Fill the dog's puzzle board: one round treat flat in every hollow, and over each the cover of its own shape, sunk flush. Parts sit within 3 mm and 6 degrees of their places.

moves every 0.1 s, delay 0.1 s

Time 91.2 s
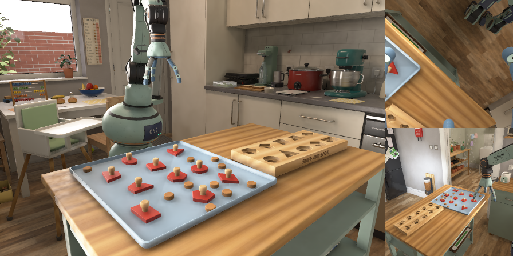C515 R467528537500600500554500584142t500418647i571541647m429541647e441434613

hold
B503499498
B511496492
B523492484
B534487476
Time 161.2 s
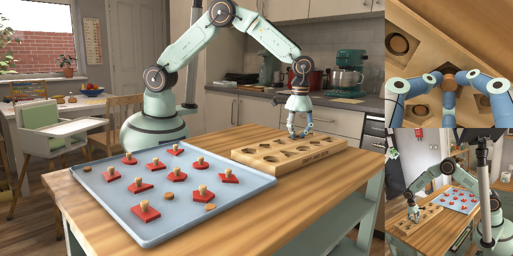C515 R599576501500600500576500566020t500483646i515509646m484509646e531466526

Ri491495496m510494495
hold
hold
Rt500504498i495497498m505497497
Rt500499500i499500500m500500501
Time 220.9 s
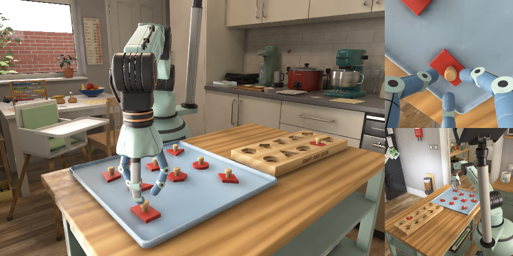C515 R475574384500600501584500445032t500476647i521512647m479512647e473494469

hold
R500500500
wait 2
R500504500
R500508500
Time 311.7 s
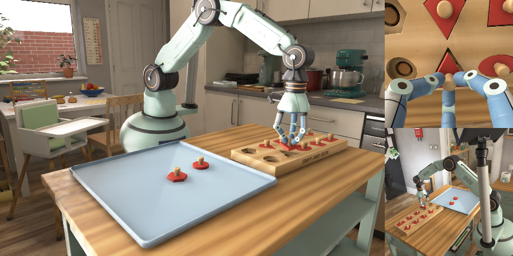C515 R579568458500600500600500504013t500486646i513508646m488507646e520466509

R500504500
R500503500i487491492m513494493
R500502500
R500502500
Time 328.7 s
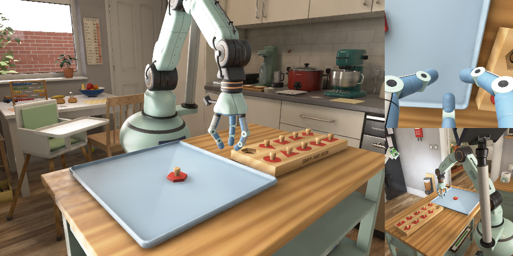C515 R525565439500600500597500524033t500475646i521512647m478512646e496454504

R450501487500501501500
R452501488
R453501489
R459503490500501500500
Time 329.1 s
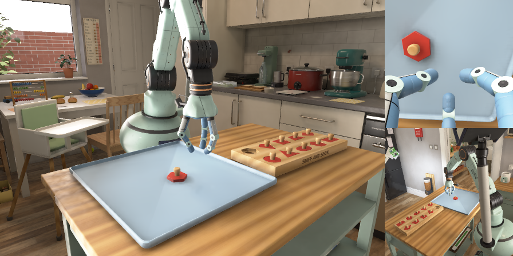C515 R501566433500600500597500523033t500475646i521512647m478512646e485453502

R467508491
R477514493
R487517496
R494515498
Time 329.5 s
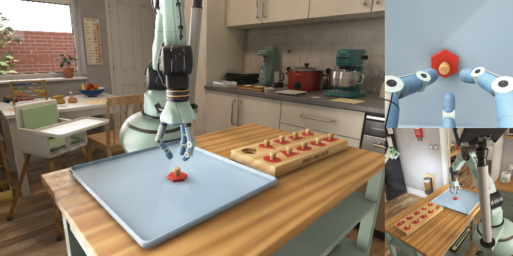C515 R491570430501600500597499523033t500475646i521512647m478512646e482454499

R498511499
hold
R500501500
R500500500
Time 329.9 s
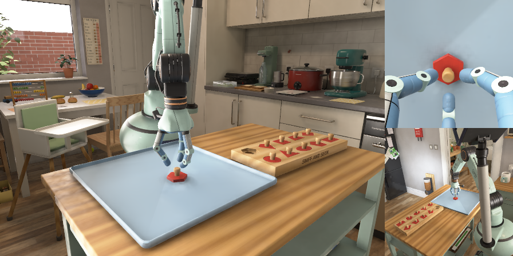C515 R490574430500600500597500523033t500475646i521512647m478512646e482456497

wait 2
R501505499
R501510499
R501512499
R501511499
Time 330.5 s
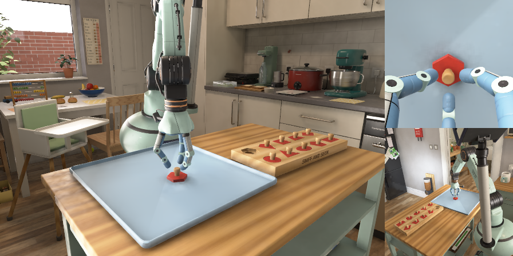C515 R490576429500600500597500523033t500475646i521512647m478512646e482457495

R500508499
R499504500
R499502500
hold
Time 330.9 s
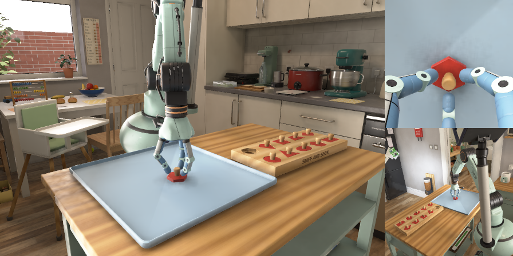C515 R490579429500600500597500523033t500475646i521512647m478512646e482459494

hold
hold
Rt500505500i496497500m504498500
hold
Rt500505500i495497500m504498500
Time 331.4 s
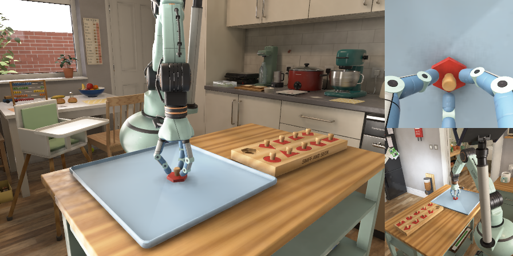C515 R490579429500600500597500523027t500479647i519511647m481511646e482459494

Rt500505500i495498500m504498500
Rt500505500i495498500m504498500
Rt500505500i495497500m504498500
Rt500505500i495497500m504498500
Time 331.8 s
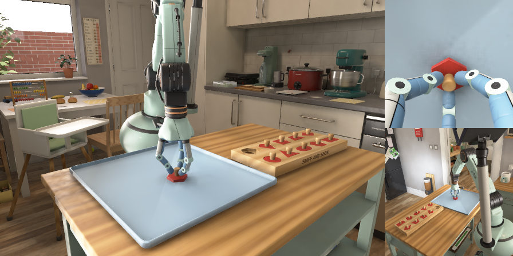C515 R490579429500600500597500523018t500484647i514509647m484509647e482459494

Rt500501500i499499500m501500500
Rt500504498i494496496m506497497
Rt500508496i489493493m511494494
Rt500511494i486492491m514492492
hold
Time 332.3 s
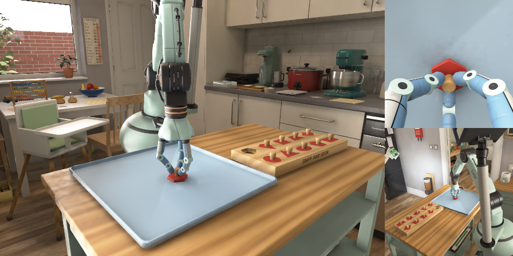C515 R490579429500600500597500523014t500486647i512507647m486508646e482459494

hold
hold
R500494500
R500487500
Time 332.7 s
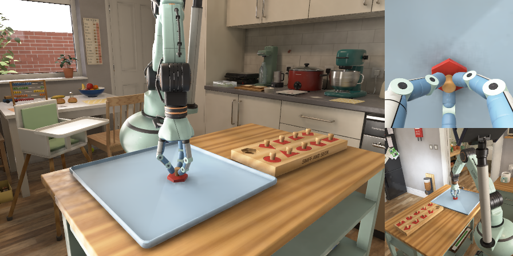C515 R490579429500600500597500523013t500486646i512507646m486508646e482459494

R500479501
R501473502
R510470507500498500500
R522471512500495500500
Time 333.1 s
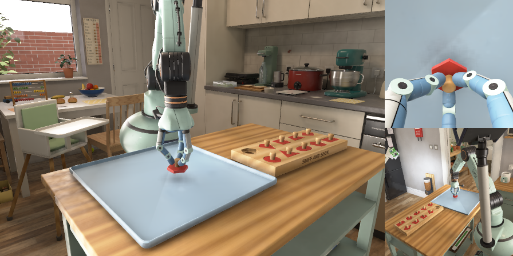C515 R490571429500600500597500523013t500486646i512507646m486508646e482455498

R536479521500493500500
R545488527500491500500
R546496528500491500500
R545500527501491500500
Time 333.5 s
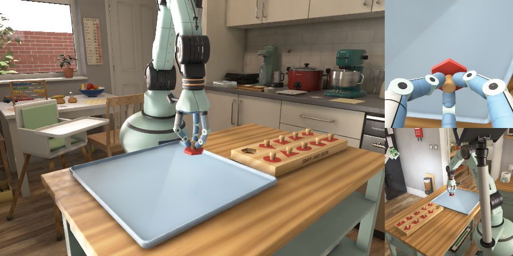C515 R507562439500600499594500534013t500486646i512507646m486508646e487449509

R544500528501490500500
R545499529501490500500
R544498529500491499500
R543499529500491499500
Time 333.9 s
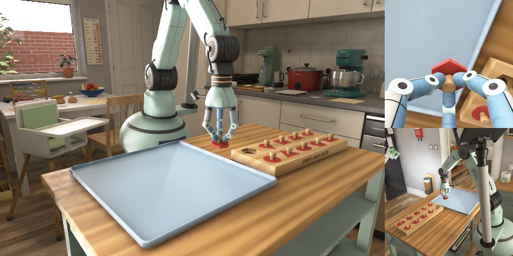C515 R526562451499600500588501547013t500486646i512507646m486508646e494448514

R541502526501492499500
R538505522501492500500
R530509517500494500500
R521512513500495499500
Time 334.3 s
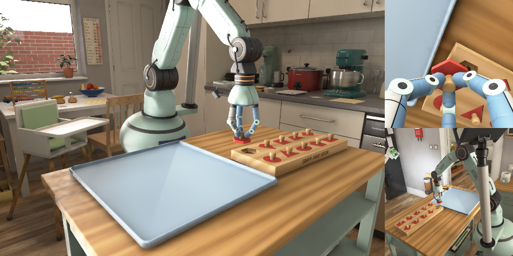C515 R542562461499600500583501556013t500486646i512507646m486508646e499449516

R511514507
R504513502i488494493m513492492
R501510500
R500507500
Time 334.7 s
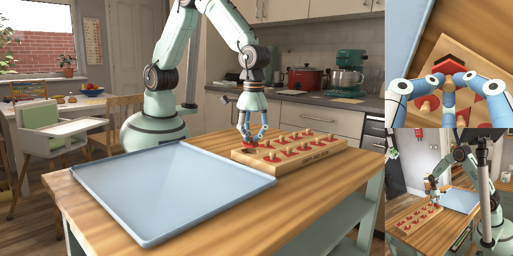C515 R548568464500600500580500560013t500486646i512507646m486508646e503451515

R500504500t500506497i492496496m509494495
R500503500
R500502500
R500502500
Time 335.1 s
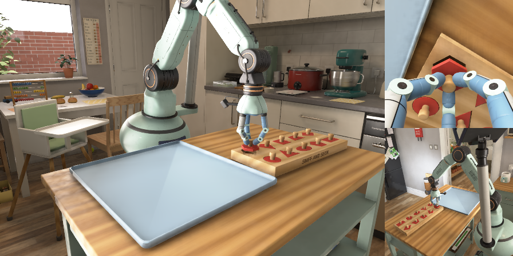C515 R548570465500600500580500560013t500486646i512507646m486508646e504452514

hold
hold
hold
R500501500500499500500
R501501500500498500500
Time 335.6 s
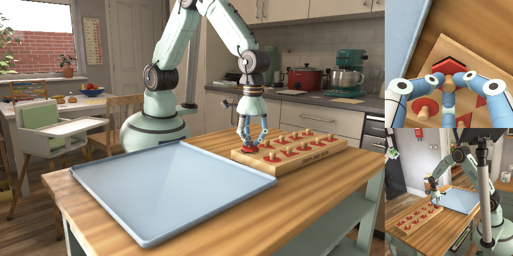C515 R548571464500600500580500560013t500486646i512507646m486508646e504452514

R501502501500498500500
hold
R500501500
hold
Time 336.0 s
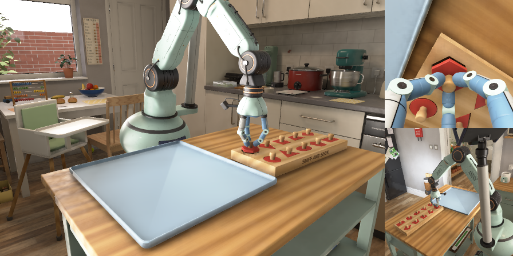C515 R548572465500600500579500562013t500486646i512507646m486508646e504452514

hold
R499501500
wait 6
R500501500
hold
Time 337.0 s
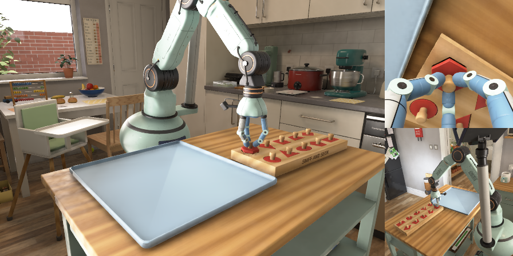C515 R548572465500600500579500562013t500486646i512507646m486508646e504452514

R500502500
R499503500
R500504500
R500503499
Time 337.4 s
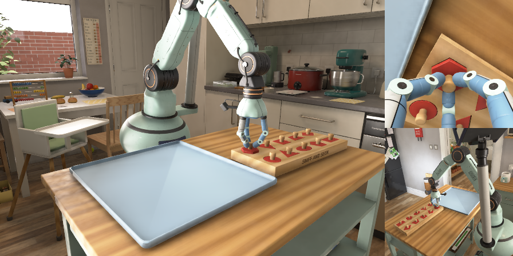C515 R548573465500600500579500562013t500486646i512507646m486508646e505453513

R500503499
R500503500
R500503500
R500502500
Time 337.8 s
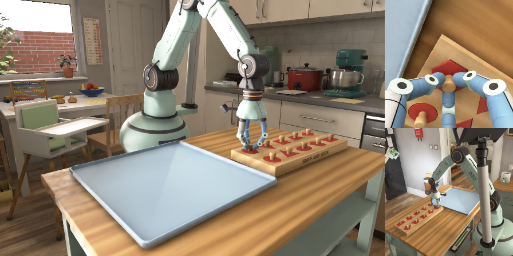C515 R548574464500600500579500562013t500486646i512507646m486508646e505453513

hold
Rt499508496i491494495m511494494
Rt499509496i490494495m512493494
Rt499510495i488493494m514493493
hold
Rt500505498i494496497m507496497
Rt500499500i500500499m500499500
Rt500498500i502501500m498501500
Rt500496500i504502500m496502500
Rt500491500i508505500m493504500
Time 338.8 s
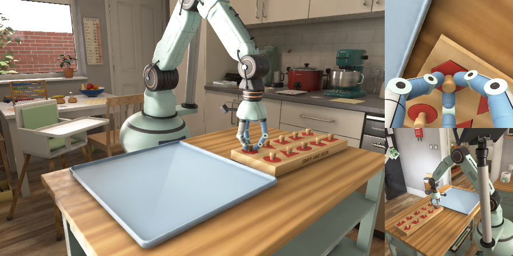C515 R548575464500600500579500562017t500484646i514508646m484509646e505453513

Rm493504500
Ri505503500m497502500
hold
hold
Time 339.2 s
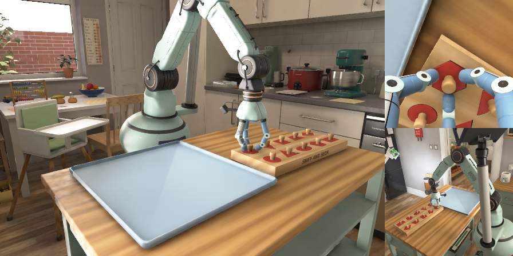C515 R548575464500600500579500562033t500476646i521512646m479512646e505453512

hold
R500495500
R500488501
R500480501
R500474502t500493500i506503500m494504500
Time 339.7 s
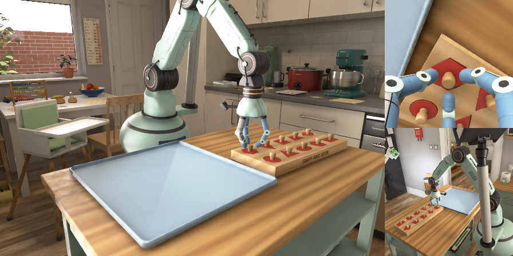C515 R548570465500600500579500562033t500476646i521512646m479512646e503451515

R500466504t500490500i509505500m491505500
R499461507t500494500i505503500m495503500
R497458512t500487500i512507500m488507500
R495456518t500494500i506503500m494503500
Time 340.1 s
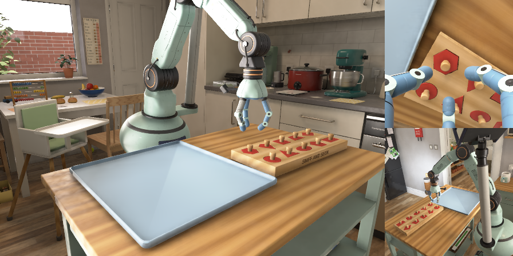C515 R548556467500600499579500562049t500467646i528516646m472516646e499447520

R493459524t500484500i514508500m486508500
R491463528t500477500i521512500m479512500
R490467529t500467500i529517500m471517500
R491473528t500468500i528516500m472516500
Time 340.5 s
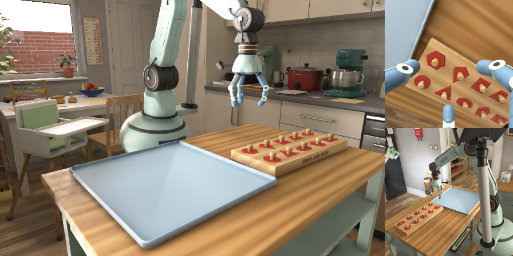C515 R544538478501600499579500562093t500445647i546527647m453527647e489439532

R493479525t500482500i519511499m481511499
R496484522t500493500
R497490517t500496500
R498495511t500496499
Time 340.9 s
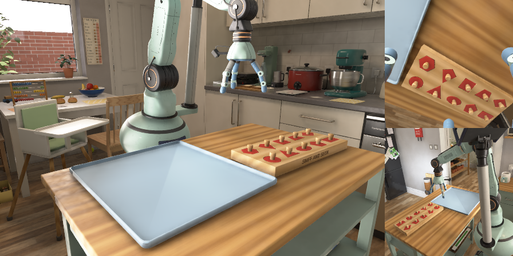C515 R542530488500600499579500562142t500420647i570541646m429540646e481435541

R499498505t500499499
Rt500501500
hold
hold
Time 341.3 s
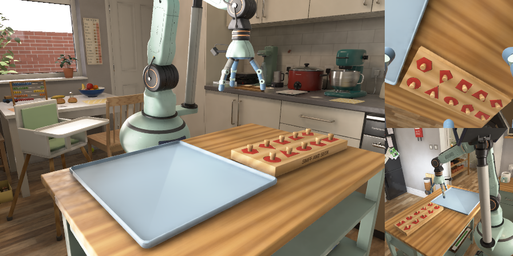C515 R541529490500600500579500562142t500418647i571541646m429541646e479435543

hold
hold
hold
hold
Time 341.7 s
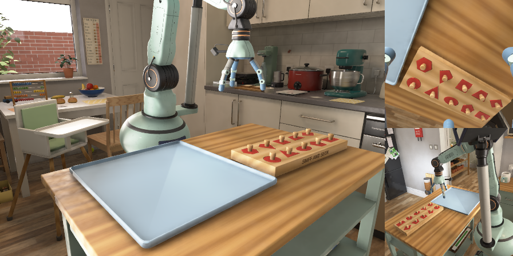C515 R541529490500600500579500562142t500418647i571541646m429541646e479435543

hold
hold
hold
hold
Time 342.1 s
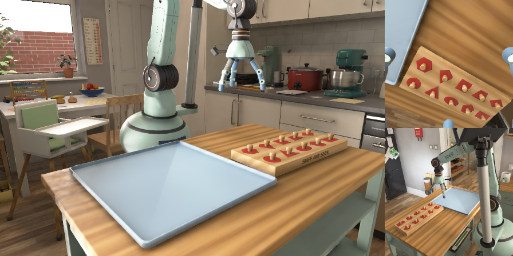C515 R541529490500600500579500562142t500418647i571541646m429541646e479435543

done
